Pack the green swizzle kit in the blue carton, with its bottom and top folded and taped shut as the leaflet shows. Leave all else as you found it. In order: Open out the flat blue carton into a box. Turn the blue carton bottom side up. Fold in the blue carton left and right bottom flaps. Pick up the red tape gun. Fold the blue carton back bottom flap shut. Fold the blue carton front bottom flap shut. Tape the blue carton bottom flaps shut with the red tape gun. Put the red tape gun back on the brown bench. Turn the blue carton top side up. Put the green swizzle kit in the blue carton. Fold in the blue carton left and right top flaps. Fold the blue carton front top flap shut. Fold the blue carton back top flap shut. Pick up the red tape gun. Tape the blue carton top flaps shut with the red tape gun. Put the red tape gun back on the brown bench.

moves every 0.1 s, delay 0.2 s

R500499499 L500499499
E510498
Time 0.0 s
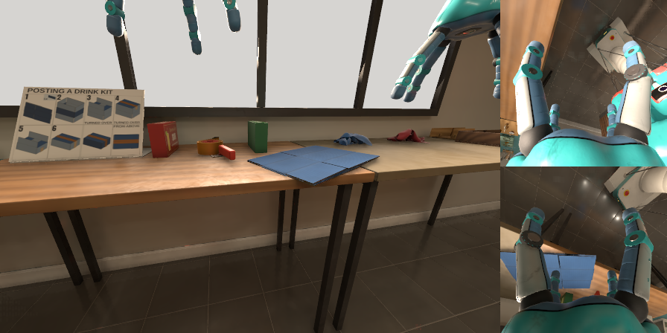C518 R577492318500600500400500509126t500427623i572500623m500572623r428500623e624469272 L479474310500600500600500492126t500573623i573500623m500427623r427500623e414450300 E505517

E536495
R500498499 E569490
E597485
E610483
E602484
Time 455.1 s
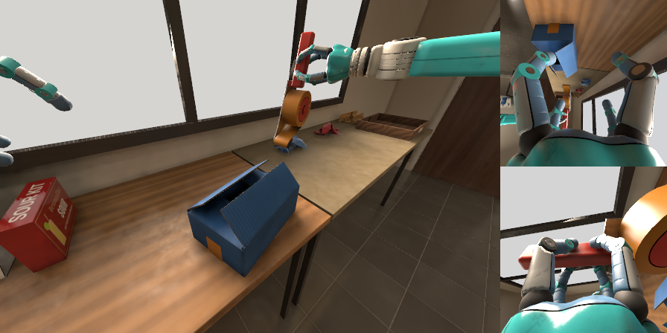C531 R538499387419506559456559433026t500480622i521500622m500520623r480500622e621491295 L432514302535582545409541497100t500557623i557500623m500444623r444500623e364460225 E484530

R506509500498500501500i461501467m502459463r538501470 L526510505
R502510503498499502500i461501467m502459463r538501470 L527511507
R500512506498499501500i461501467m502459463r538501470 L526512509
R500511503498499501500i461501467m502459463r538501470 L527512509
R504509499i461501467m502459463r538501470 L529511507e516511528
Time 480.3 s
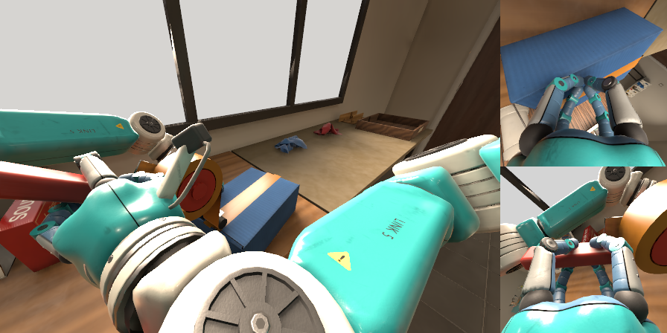C531 R461530287422506563507600499024t500481622i521500622m500519622r479500622e564530291 L479570338564577508498491600006t500510623i508500623m500490623r491500623e423508268 E484530

R491508485503499498500t501526483m504462470
R492509486502499498500t501526483m504462470
R494510489502499498500t501526483m504462470
R496507491503499499500t501526484m504461470 Li509500503
R498506493502499499500t501526484m504461470
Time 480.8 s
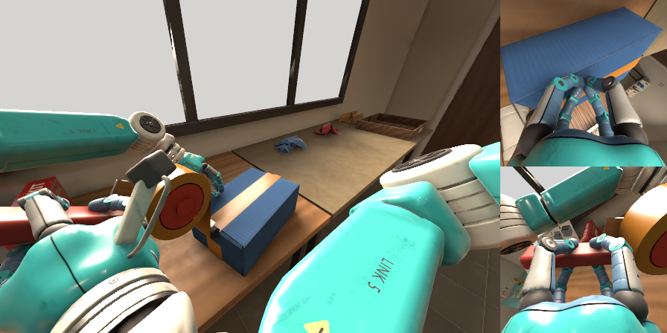C531 R456535279421506561512599506025t500481622i520500622m500520622r480500622e558532288 L480570338564577508498491600006t500510623i509500623m500490623r491500623e423508268 E484530

R499504497t501526483m504461469
R500502500501500499500t501526483m504461469
R500500500502500498500t501526483m504461469
Rt501526483m504461469
Rt501526483m504461469 Li509500504
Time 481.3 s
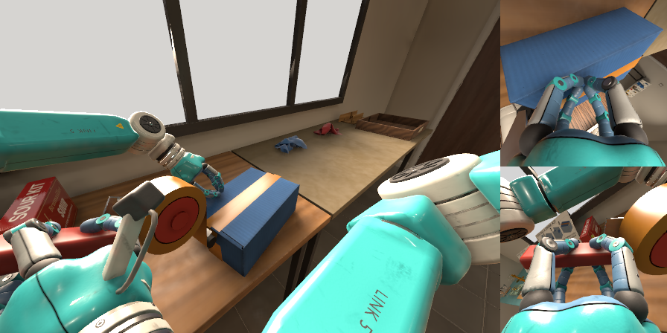C531 R455539277420506560513599507025t500481622i520500622m500520622r480500622e557533286 L480570338564577508498491600006t500510623i509500623m500490623r491500623e423508268 E484530

Rt501526484m504461470
R501497500502501499500t501526484m504461470
R502497502502502499500t501526483i461500466m504461469
R503498504502502499500t501526483m504461469
R504498505t501526483m504461469
R504497504t501526483m504461469
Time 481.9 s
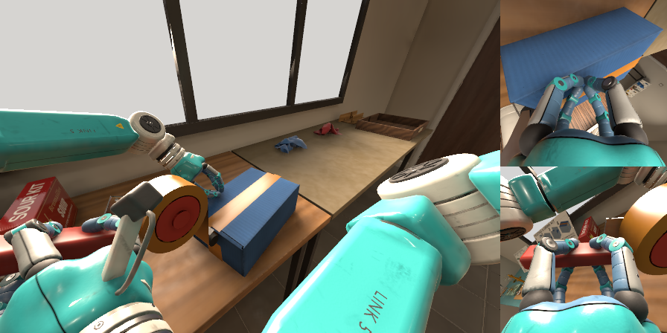C531 R455539277421506561515599509025t500481622i520500622m500520622r480500622e557533285 L480570338564577508498491600006t500510623i509500623m500490623r491500623e423508268 E484530

R504497505t501526483i461500465m504461469e502495505
R504498505t501527483i460500465m504461469
Rt501527483i461500466m504461469
Rt501527483m504461469
R502499503t501527483i461500465m504461469
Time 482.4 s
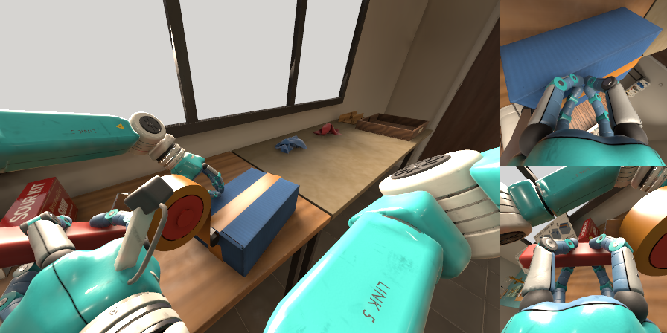C531 R456538279421506562514599508026t500480622i520500621m500520622r480500622e558533287 L480570338564576508498491600006t500510623i509500623m500490623r491500623e424508268 E484530

Rt501527483m504461469
R501500502t501527483m504461468 Li510500503
R499502499t501527483i461500466m504461469
R498504497t501527483i461500467m504461469
R497506496t501527483m504461469 Li510500504
R497508496t501527483m504461469
R498508497502500499500t501526483m504461469
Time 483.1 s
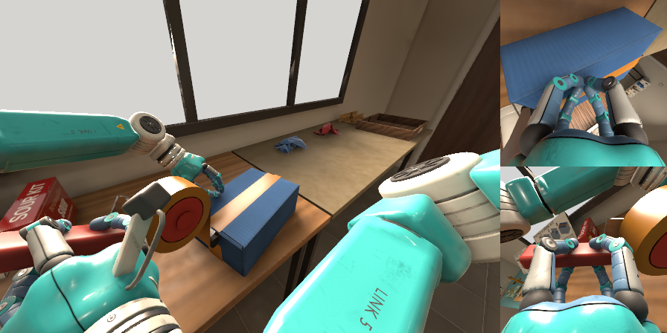C531 R456540278422506562514599508026t500481622i520500621m500520622r480500622e557533286 L480570338564576508498491600006t500510623i509500623m500490623r491500623e424508268 E484530

R501507500t501526483m504461469
R503503502t501527483m504461469
R504500504t501526483m504461469
R504496505t501526483m504461469
R504496506t501527483m504461469
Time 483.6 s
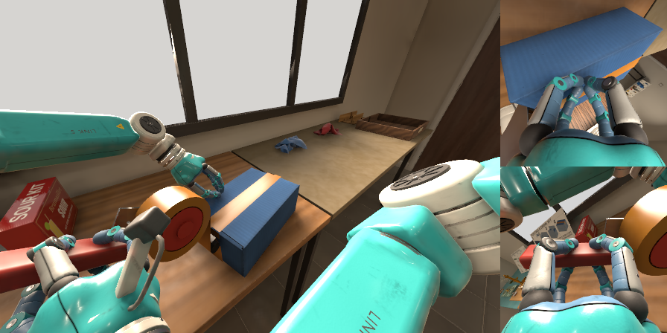C531 R455544278422506562515598509026t500481622i520500621m500520622r480500622e557534284 L480570338564577508498491600006t500510623i509500623m500490623r491500623e424508268 E484530

Rt501527483i460500465m504461468
Rt501527483m504461468
Rt501527483i461500467m504461468
Rt501527483m504461468
R501500502t501527483m504461468
R499502500t501527483m504461468
R498503498t501527483m504461468
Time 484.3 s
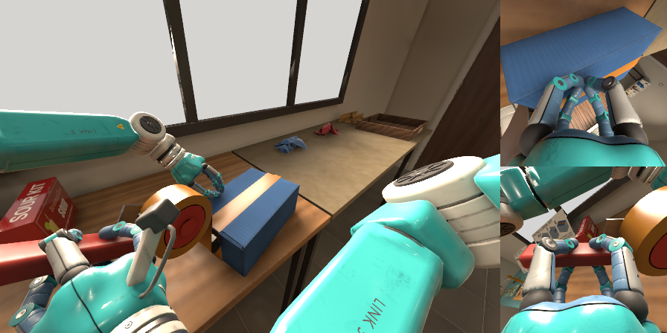C531 R456543279421506562513599508026t500480622i520500621m500520622r480500622e559534285 L480570338564576508498491600006t500510623i509500623m500490623r491500623e424508268 E484530

R498504496t501527483m504461468
R498504496t501527483m504461468
R499503497t501527483m504461468
R500501499t501527483m504461468
R502500502t501527483m504461468
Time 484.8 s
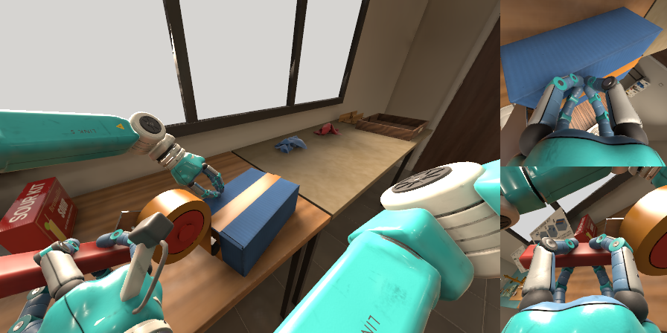C531 R455546277422506562515599509026t500481622i520500621m500520622r480500622e557535283 L480570338564576508498491600006t500510623i509500623m500490623r491500623e424508268 E484530

R504499504t501527483m504461468
R505497505t501527483m504461468 Li509500504
R504496505t501527483m504461468
Rt501527483m504460468
Rt501527483i461500466m504460469 Li510500504
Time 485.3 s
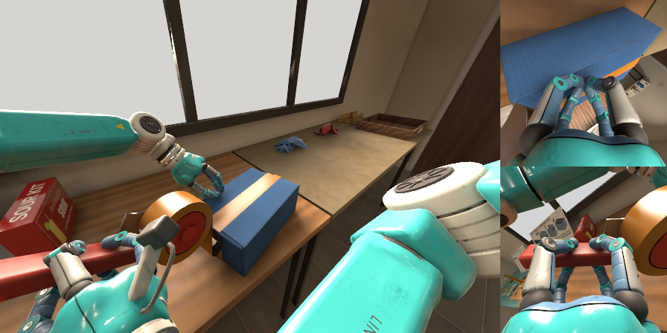C531 R456547278422506562514599509026t500480622i520500621m500520622r480500622e558535284 L480570338564576508498491600006t500510623i509500623m500490623r491500623e424508268 E484530

R502499503t501527483i461500467m504460468
Rt501527483m504460468
R502499503502501498500t501527483m504460468
R501498502501501499500t501527483m504460468
R502493503498501502500t501527483m504460468
R506486507493500506500t501527483i462500468m504460468
R510481512490500508500t501527483m504460468
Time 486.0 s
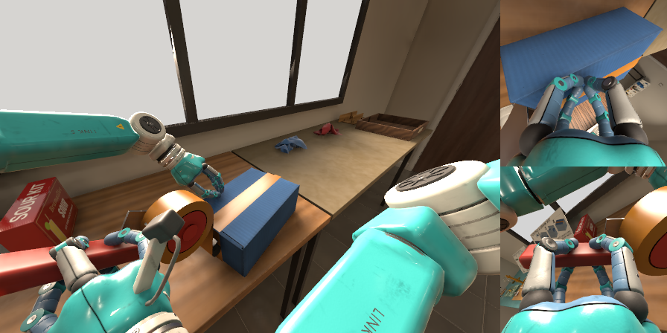C531 R457546279422506562513599507026t500480622i520500621m500520623r480500622e559535284 L480570338564576508498491600006t500510623i509500623m500490623r491500623e424508268 E484530

R513480516488500509500t501527483m504460468
R514481518488500509500t501527483m504460468e521493511
R516482520488500509500t501527483m504460468
R514486518491500508500t501527483m504460468
R510492513495500504500t501527483m504460468
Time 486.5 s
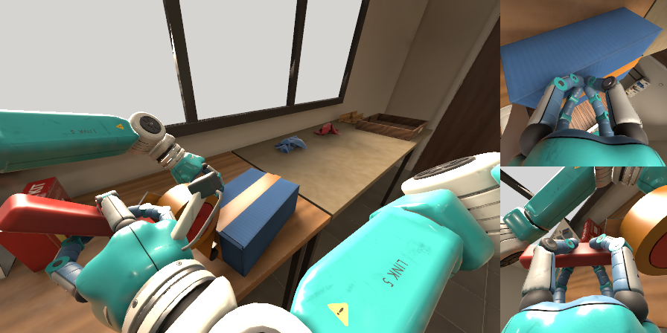C531 R462539286421507561498599487026t500481622i520500621m500520623r480500622e567533288 L480570338564576508498491600006t500510623i509500623m500490623r491500623e424508268 E484530

R506495508499500501500t501527483m504460468
R503496505t501527483m504460468
R502497503501501500500t501527483m504460468 Li511500504
R503498503t501527483i461500467m504460468
Rt501527483i461500468m504460468
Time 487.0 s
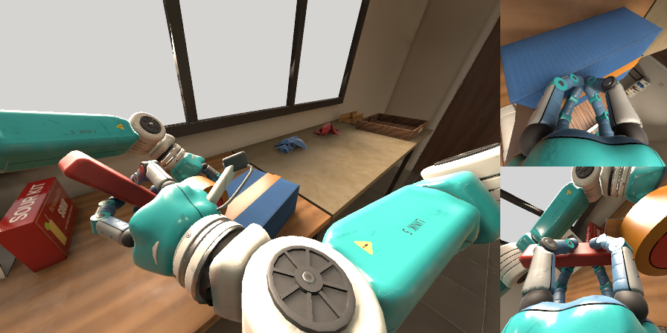C531 R466535292420507560490597476026t500480622i520500621m500520623r480500622e575531291 L480570338564576508498491600006t500510623i509500623m500490623r491500623e424508268 E484530

Rt501527483i461500467m504460468
R501499502t501527483m504460468
Rt501527483i462500468m504460468
Rt501527483m504460468
R500498500t501527483i461500467m504460468 L499499499t500507500i520500503m500493500r492500500
R498498497t501527483m504460468 L498493500t500516500i530500501m500484500r484500500
R495498494503501498500t501527483i462500468m504460468 L494484503t500523500i541500498m500477500r476500500
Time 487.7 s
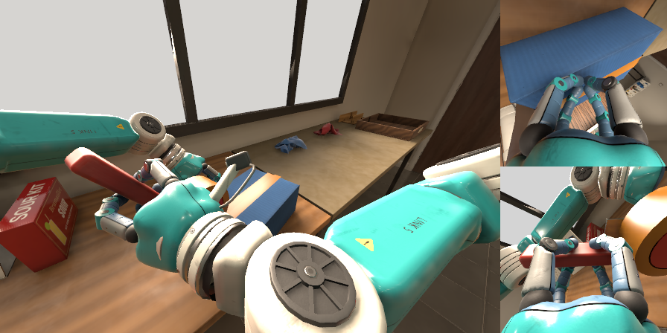C531 R467535292420506560489596475026t500480622i520500621m500520623r480500622e575531291 L480570338564576508498491600006t500510623i509500623m500490623r491500623e424508268 E484530

R494497493503500498500t501527483m504460468 L488475507t500526500i548500494m500473500r473500500
R493496492503500498500t501527483m504460468 L484469508t500526500i548500489m500471500r471500500
R494496492t501527483m504460468 L483466506t500526500i524500497m500471500r471500500
R494496491t501527483m504460468e489501499 L482467500t500527500i512500503m500471500r471500500
R494496491t501527483m504460468 L480467496t500523499i506500505m500475499r475500499
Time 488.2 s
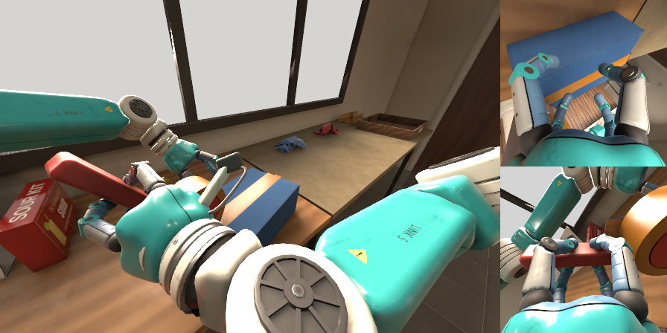C531 R464535290421506561491597477026t500481622i520500621m500520623r480500622e572532289 L475561341564577508498491600066t500541624i558500620m500461624r461500623e419503269 E484530

R494496493502501499500t501527483m504460468 L479469493t500515499i503500504r484500499
R497497496t501527483i462501469m504460468 L478470490i500500502
R500498498501500499500t501527483m504460468 L478471487
Rt501527483m504460468 L477473484500501500500
Rt501527483m504460468 L477476481
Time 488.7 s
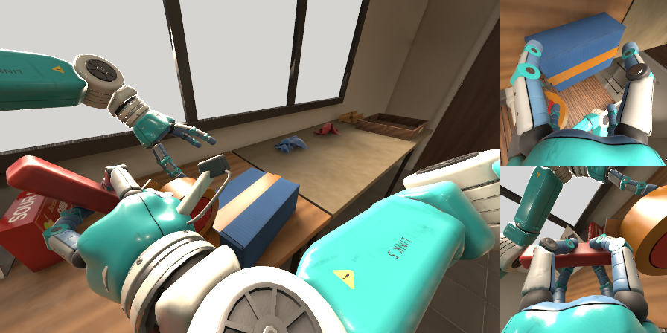C531 R462534287422506562491597479026t500481622i520500621m500520623r480500622e567533288 L465545339564577508497491600126t500572623i574500622m500428623r428500623e405496267 E484530

Rt501527483m504460467r537501470 L477480479500501500500
Rt501527483m504460467r537501470 L477484476500502500500
Rt501527483m504460467r537501470 L476487474
Rt501527483i462501469m504460467r537501470 L476488472500502500500
Rt501527483i462501469m504460467r537501470 L477488471500503500500
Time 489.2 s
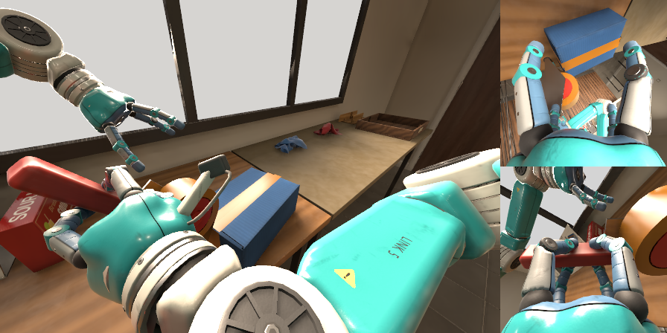C531 R462534287422507562491597479026t500481622i520500621m500520623r480500622e567533288 L453534330564577508499491600126t500573623i573500623m500427623r427500623e389492258 E484530

Rt501527483i462501469m504460467r537501470 L477488471
Rt501527483i462501469m504460467r537501470 L477489470499502499500
Rt501527483i462501469m504460467r537501470 L476490470499503499500
Rt501527483i462501469m504460467r537501470 L476490470500503500500
Rt501527483i462501469m504460467r537501470 L477489471500502500500
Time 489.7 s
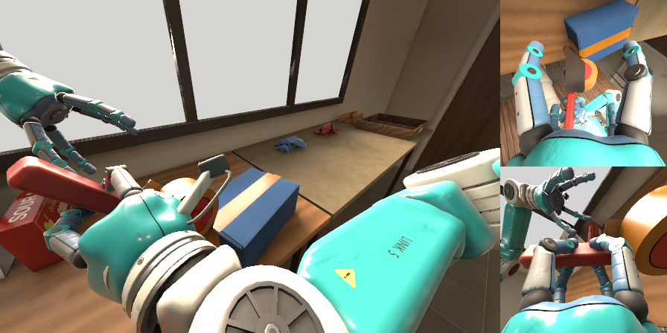C531 R462534287422507562491597479026t500481622i520500621m500520623r480500622e567533288 L440529316564577506502491600126t500573623i573500623m500427623r427500623e376489245 E484530

Rt501527483i462501469m504460467r537501470 L477489472500502500500
Rt501527483i462501469m504460467r537501470 L477489472500502500500
Rt501527483i462501469m504460467r537501470 L477489471500502500500
Rt501527483i462501469m504460467r537501470 L476489471499503500500
Rt501527483i462501469m504460467r537501470 L476489471499503500500
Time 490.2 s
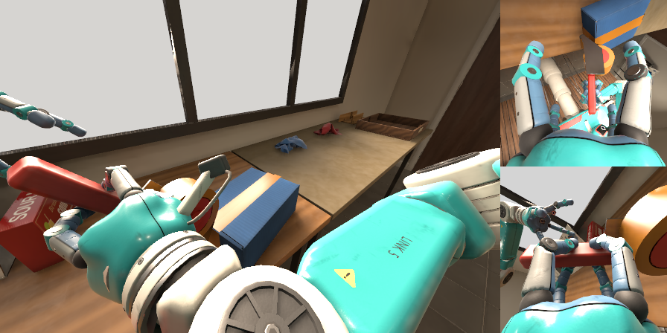C531 R462534287422507562491597479026t500481622i520500621m500520623r480500622e567533288 L426524299564577503507491599126t500573623i573500623m500427623r427500623e366485230 E484530

Rt501527483i462501469m504460467r537501470 L476489471500502500500
Rt501527483i462501469m504460467r537501470 L477489471500502500500
Rt501527482i462501469m504460467r537501470 L482491477500502500500
Rt501527482i462501469m504460467r537501470 L491495488
Rt501527483m504460467r537501470
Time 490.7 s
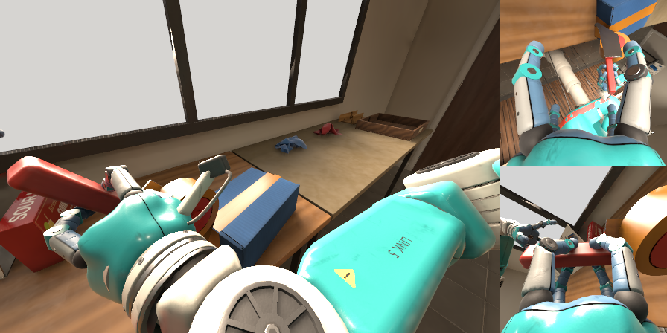C531 R462534287422507562491597479026t500481622i520500621m500520623r480500622e567533288 L413519284564577500511491599126t500573623i573500623m500427623r427500623e360478213 E484530

Rt501527483m504460467r537501470
Rt501527483i462501470m504460467r537501470
Rt501527483i462501470m504460467r537501470 B500500503
Rt501527483i462501470m504460467r537501470 B500500512
Rt501527483i462501470m504460467r537501470 B500500527
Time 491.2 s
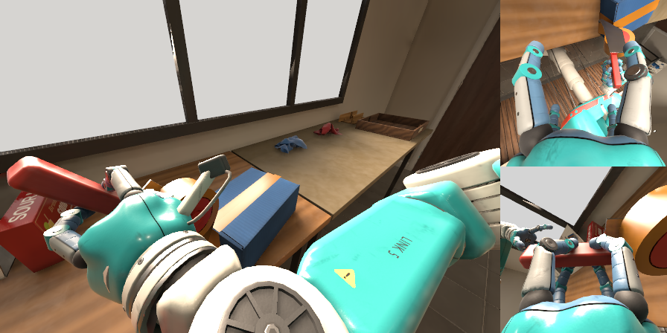C531 R462534287422507562491597479026t500481622i520500621m500520623r480500622e567533288 L411518281564577499512491599126t500573623i573500623m500427623r427500623e360476210 E484530

R500497498t501527483i462501470m504460467r537501470 L500498497 B500501541
Rt501527483i462501470m504460467r537501470 B500502553
R499498499t501527483i462501470m504460467r537501470 B500503562
Rt501527483i462501470m504460467r537501470 L499499500 B500505570
R499498499t501527483i462501470m504460467r537501470 B500506574
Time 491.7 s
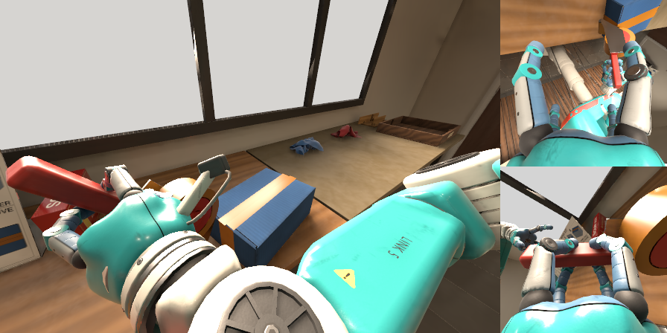C531 R462534287422506562491597479026t500481622i520500621m500520623r480500622e567533288 L411518280564577499512491599126t500573623i573500623m500427623r427500623e360476211 E484530

Rt501527483i462501470m504460467r537501470 B501509574
Rt501527483i462501470m504460467r537501470 B500511568
Rt501527483i462501470m504460467r537501470 B500513562
Rt501527483i462501470m504460467r537501470 B499515554
Rt501527483i462501470m504460467r537501470 B499517544
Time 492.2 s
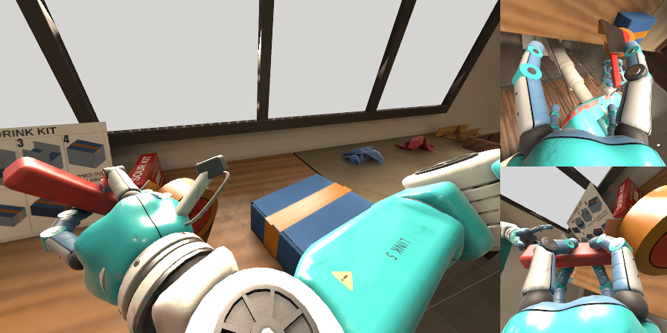C531 R461534287422506562491597479026t500481622i520500621m500520623r480500622e567533288 L411518280564577499512491599126t500573623i573500623m500427623r427500623e360476210 E484530

Rt501527483i462501470m504460467r537501470 L501498500 B499519532
Rt501527483i462501470m504460467r537501470 B499520521
R501498500t501527483i462501470m504460467r537501470
Rt501527483i462501470m504460467r537501470 L501498499
Rt501527483i462501470m504460467r537501470
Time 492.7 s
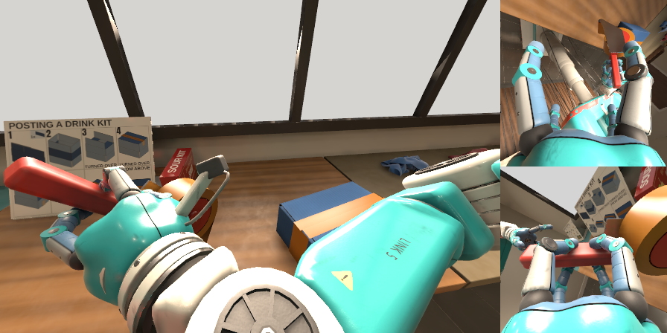C531 R461534287422507562491597479026t500481622i520500621m500520623r480500622e567533288 L411518280564577499512491599126t500573623i573500623m500427623r427500623e360476210 E484530

Rt501527483i462501470m504460467r537501470
R500498500t501527483i462501470m504460467r537501470
Rt501527483i462501470m504460467r537501470
Rt501527483i462501470m504460467r537501470
Rt501527482i462501470m504460466r537501470
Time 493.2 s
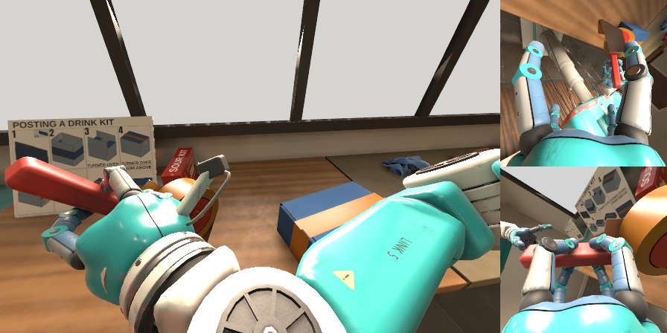C531 R461534287422507562491597479026t500481622i520500621m500520623r480500622e567533288 L411518281564577499512491599126t500573623i573500623m500427623r427500623e360476210 E484530

Rt501527482i462501470m504460466r537501470
Rt501527482i462501470m504460466r537501470
R502499502502498497500t501527482i462501470m504460466r537501470 B500500500
R505500507504494493500t501527482i462501470m504460466r537501470
R508501510505490489500t501527483i462501471m504460467r537501470
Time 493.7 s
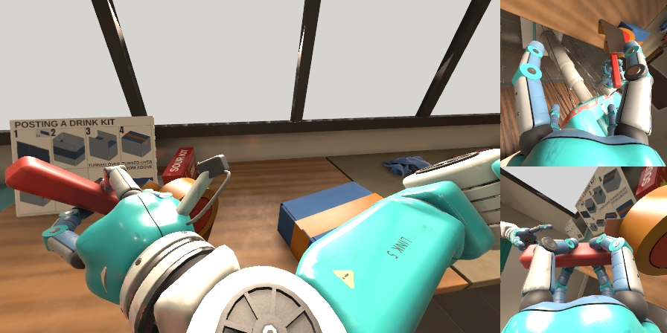C531 R461534287422507562491597479026t500481622i520500621m500520622r480500622e567533288 L411518281564577499512491599126t500573623i573500623m500427623r427500623e360476210 E484530

R511504515506489487500t501527483i462501471m504460467r537501470 L501498501
R511503516506489487500t501527482i462501470m504460466r537501470 L501499503
R510501514506490487500t501527482i462501470m504460466r537501470 L501499501500501500500
R510500511506489488500t501527482i462501470m504460466r537501470
R510502511506489488500t501527482i462501470m504460466r537501470 L501498497
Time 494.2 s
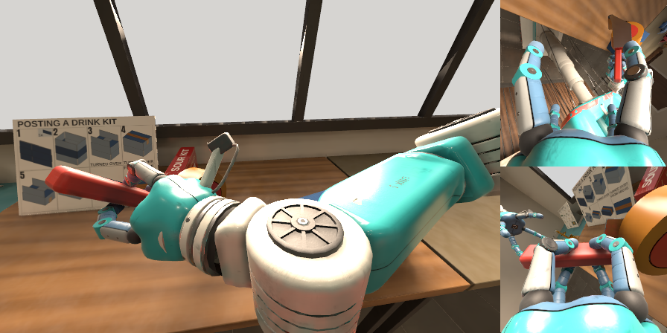C531 R465537293415517549512598486026t500480622i520500621m500520623r480500622e575521299 L411518281564577499512492599126t500573623i573500623m500427623r427500623e360476210 E484530

R509503513506489487500t501527482i462501470m504460466r537501470 L500498498
R508502514506489487500t501527482i462501470m504460466r537501470 L500499498500499500500
R508501513506489487500t501527482i462501470m504460466r537501470
R508501512506489487500t501527482i462501470m504460466r537501470 L500498498
R508502513506489488500t501527482i462501470m504460466r537501470 L500498498
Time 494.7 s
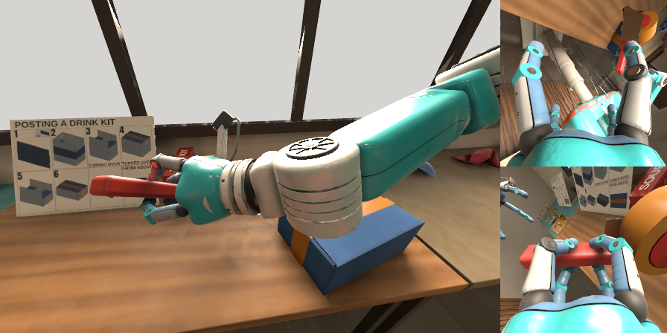C531 R470539300412533533535594500026t500480622i520500621m500520623r480500622e581502309 L411518281564577499512491599126t500573623i573500623m500427623r427500623e360476210 E484530

R508502514507489488500t501527482i462501470m504460466r537501470
R509501513507489487500t501527482i462501470m504460466r537501470 L500498499
R509501512506489487500t501527482i463501470m504460466r537501470
R509501512506489487500t501527482i463501470m504460466r537501470
R510502513506489488500t501527482i463501470m504460466r537501470
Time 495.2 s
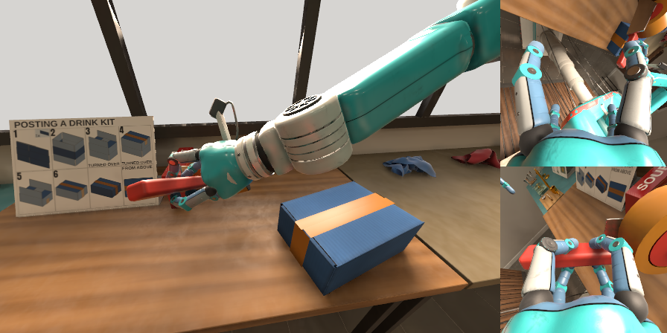C531 R474541306415548521551584516026t500480622i520500621m500520623r480500622e581481315 L411518281564577499512491599126t500573623i573500623m500427623r427500623e360476210 E484530

R509502514507489488500t501527482i463501471m504460466r537501470
R509504514507489487500t501527482i463501471m504460466r537501470
R509505514507489487500t501527483i463501471m504460466r537501471
R510507513506490488500t501527483i463501471m504460466r537501471
R511507514506490488500t501527483i463501471m504460466r537501471
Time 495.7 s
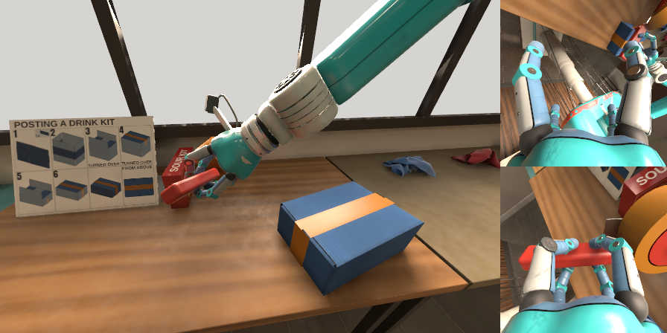C531 R479544313424565509563569535026t500480622i520500621m500520623r480500621e573461316 L411518281564577499512491599126t500573623i573500623m500427623r427500623e360476210 E484530

R511509514507489488500t501527483i463501471m504460466r537501471
R511510514507489488500t501527483i463501471m504460466r537501471
R512513514507489488500t501527483i463501471m504460466r537501471
R512514514507489488500t501527483i463501471m504460466r537501471
R512514513506489488500t501527483i463501471m504460466r537501471
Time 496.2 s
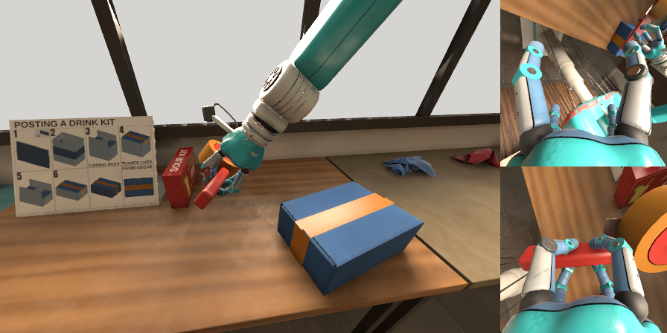C531 R485551322441581501567548556026t500480622i520500621m500520623r480500621e560451313 L411518281564577499512491599126t500573623i573500623m500427623r427500623e360476210 E484530

R512514514507489488500t501527483i463501471m504460466r537501471
R513514515507490488500t501527483i463501471m504460466r537501471
R513514515507490488500t501527483i463501471m504460466r537501471
R512513515507489488500t501527483i463501471m504460466r537501471
R512513514506489488500t501527483i463501471m504460466r537501471e484512497
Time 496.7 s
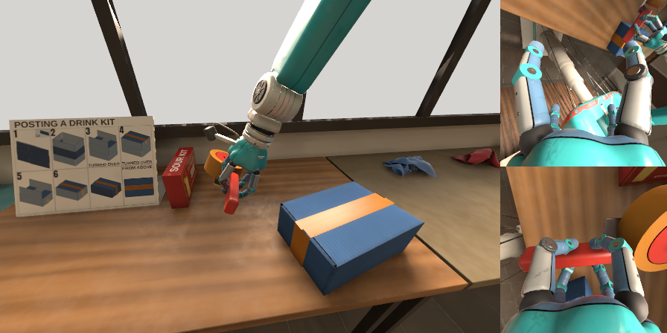C531 R492561330461592499563527573026t500480622i520500622m500520623r480500621e547451310 L411518281564577499512491599126t500573623i573500623m500427623r427500623e360476210 E484530

R512513514506489488500t501527483i463501471m504460466r537501471
R512513514507489489500t501527483i463501471m504460466r537501471e493517501
R512514514507489489500t501527483i463501471m504460466r537501471
R513513514507490489500t501527483i463501471m504460466r537501471
R513513514507489488500t501527483i463501471m504460466r537501471
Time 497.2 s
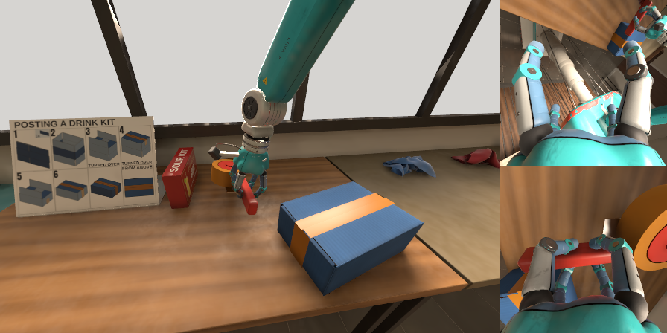C531 R499570338483598502549507587026t500480622i520500622m500520623r480500621e539458309 L411518281564577499512491599126t500573623i573500623m500427623r427500623e360476210 E484530

R511510511506491491500t501527483i462501471m504460466r537501471
R506504505t501527483i462501471m504460466r537501471
R502498501502499499500t501527482i462501470m504460465r537501470
R500496499502500501500t501527483i462501470m504460466r537501471
R499497499t501527483i462501470m504460466r537501471
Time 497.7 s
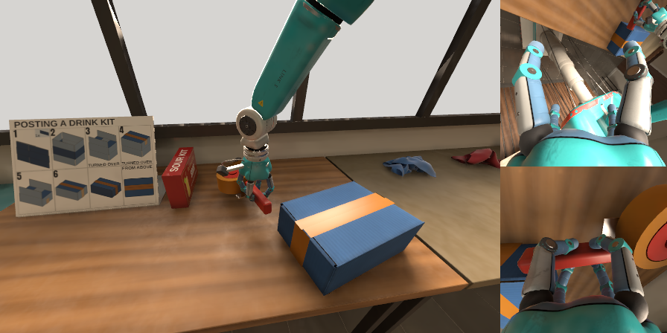C531 R505577344499600508535492593026t500481622i520500622m500520623r480500621e537466308 L411518281564577499512491599126t500573623i573500623m500427623r427500623e360476210 E484530

Rt501527483i462501470m503460466r537501471
R500502499501500502500t501527483i462501470m503460466r537501471
R500510499502500503500t501527483i462501470m503460466r537501471
R501517499503500503500t501527483i462501470m503460466r537501471
R500520500504499503500t501527483i462501470m503460466r537501471
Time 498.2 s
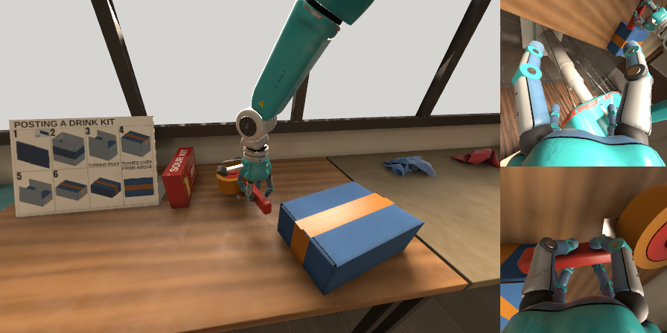C531 R505578344499600509535492593026t500481622i520500622m500520623r480500621e537467308 L411518281564577499512491599126t500573623i573500623m500427623r427500623e360476210 E484530

R500516499t501527483i462501470m503460466r537501471
R500509499t501527483i462501470m503460466r537501471
R500504499t501527483i462501470m503460466r537501471e505507502
R500504499t501527483i462501470m503460466r537501471
R501505500t501527482i462501469m503460465r537501471
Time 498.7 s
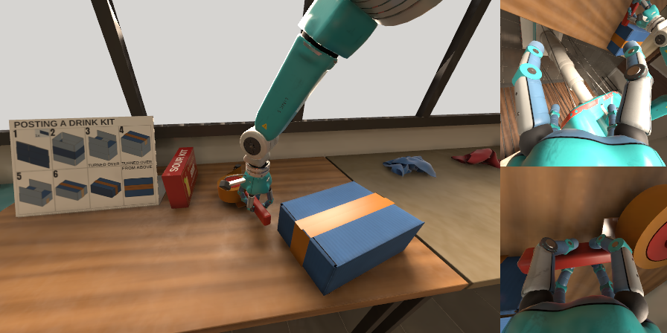C531 R505587344496599512534491593026t500481622i520500622m500520623r480500621e538475309 L411518281564577499512491599126t500573623i573500623m500427623r427500623e360476210 E484530

R500505499t501527482i462501469m503460465r537501471
R500504499t501527483i462501470m503460466r537501471e504509501
R500503499501500501500t501527483i462501470m503460466r537501471
R501502499i462501470m503460466r537501471
R500501499i462501470m503460466r537501471
